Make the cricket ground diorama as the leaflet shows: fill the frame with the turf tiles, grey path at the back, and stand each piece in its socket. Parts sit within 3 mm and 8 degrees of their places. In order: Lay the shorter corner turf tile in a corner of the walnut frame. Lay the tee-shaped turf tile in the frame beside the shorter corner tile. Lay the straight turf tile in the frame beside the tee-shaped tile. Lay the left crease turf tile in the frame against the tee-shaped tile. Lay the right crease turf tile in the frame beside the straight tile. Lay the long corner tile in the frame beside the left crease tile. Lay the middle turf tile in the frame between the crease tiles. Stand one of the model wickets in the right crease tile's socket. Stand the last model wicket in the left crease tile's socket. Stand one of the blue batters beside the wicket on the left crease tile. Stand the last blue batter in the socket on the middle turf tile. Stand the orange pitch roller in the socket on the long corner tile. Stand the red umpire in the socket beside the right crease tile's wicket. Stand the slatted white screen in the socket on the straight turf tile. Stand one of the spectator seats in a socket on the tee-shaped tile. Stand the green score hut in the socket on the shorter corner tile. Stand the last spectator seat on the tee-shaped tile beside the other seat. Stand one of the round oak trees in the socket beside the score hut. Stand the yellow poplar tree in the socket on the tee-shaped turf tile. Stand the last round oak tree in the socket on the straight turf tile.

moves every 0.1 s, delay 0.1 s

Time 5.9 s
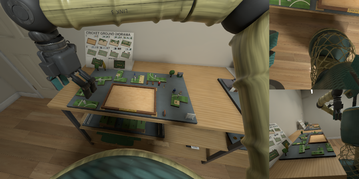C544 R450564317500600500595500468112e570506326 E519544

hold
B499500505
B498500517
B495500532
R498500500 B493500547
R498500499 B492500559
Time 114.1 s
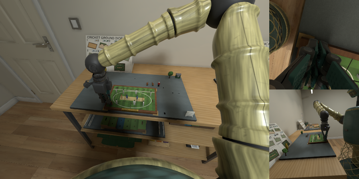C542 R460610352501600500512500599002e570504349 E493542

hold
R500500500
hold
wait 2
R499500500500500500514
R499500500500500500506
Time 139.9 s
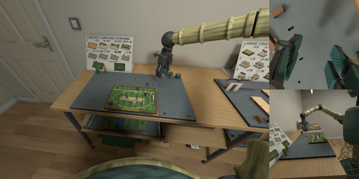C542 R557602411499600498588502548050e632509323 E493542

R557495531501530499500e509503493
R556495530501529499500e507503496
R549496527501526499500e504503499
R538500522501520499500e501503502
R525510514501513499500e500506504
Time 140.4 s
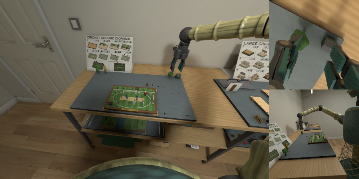C542 R584600425499600499600501501050e635511321 E493542

R514516507501508499500e500506505
R505515503e500505504
R500509501e499502503
Re499501502
hold
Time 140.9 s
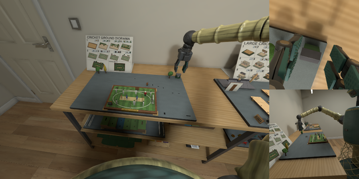C542 R592606429500600500599500488050e636513323 E493542

hold
hold
R498505499
R497510499
R497514500
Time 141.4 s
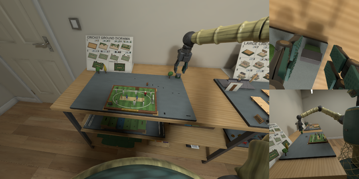C542 R591608429500600500599500488050e636514323 E493542

R497514500
R498511499
R499507499500500500460
R500503499500500500460
R499501500500500500460
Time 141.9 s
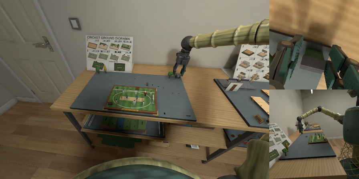C542 R591614429500600500599500488038e635515325 E493542

R499500500500500499490
R499499500500500499490e501502500
R500493500500500500490
R499484499
R497470498
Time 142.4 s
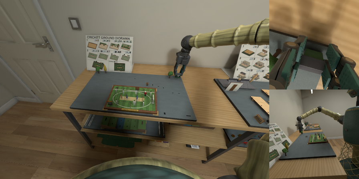C542 R591612429500600500599500488036e635515324 E493542

R492460496e497485492
R481457494e494483493
R469462491e488481496
R456475487e483481500
R446489483e479483504
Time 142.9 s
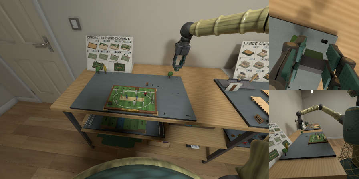C542 R578592425500600500599500487036e631505321 E493542

R441499482e476485507
R439503482e475487509
R439504481e473488511
R438503480e471487511
R437503480e468488511
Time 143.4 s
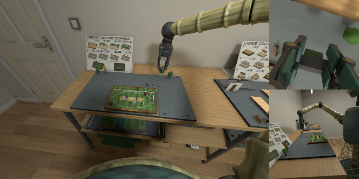C542 R545593415501600500599499487036e616497326 E493542

R438503481e467489511
R439504482e465490512
R439504483e463491512
R439504483e460493512
R438504483e459494511
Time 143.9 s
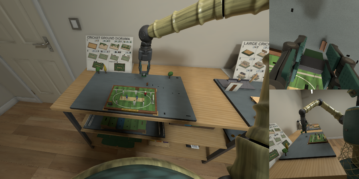C542 R512595405501600500599499488036e595491332 E493542

R439503483e458494510
R440503483e458495509
R442503482e457496508
R444505483e458498507
R454509487e465502507
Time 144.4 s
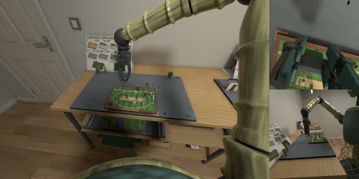C542 R483597396501600500599499488036e576489336 E493542

R467514491
R483517495
R494517498
R500513499
R501509500
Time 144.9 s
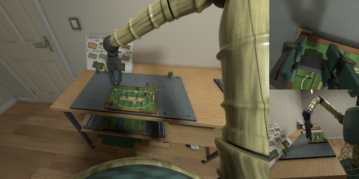C542 R471605393500600500599500487036e562491339 E493542

hold
R500501500
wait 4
R500502498501500502500
R500504497501500503500
R500504498
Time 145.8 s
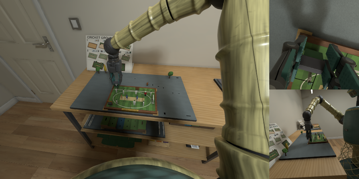C542 R471607392499600501599502488036e564491340 E493542

R500504500
R500505501e502504503
R500504500e502503503
R500503500
R500503500
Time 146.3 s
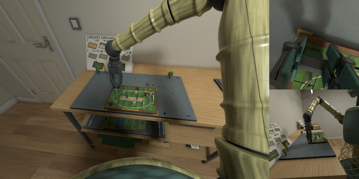C542 R471609392497600501599503488036e564492341 E493542

R500505500
R501505500
hold
hold
R500500500500500500500
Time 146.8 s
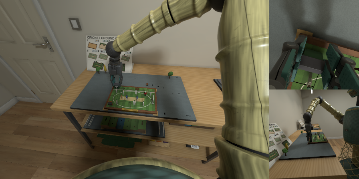C542 R471610393497600501599503488036e564493341 E493542

hold
hold
hold
R499500500500500500515
R500500500500500500511
hold
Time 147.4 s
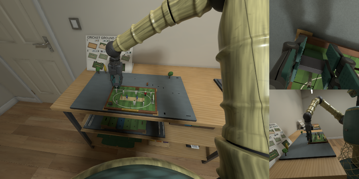C542 R471610392497600501599503488037e564493341 E493542

R500500500
hold
R499496500
R500490499
R503481499
R508475500501500499477
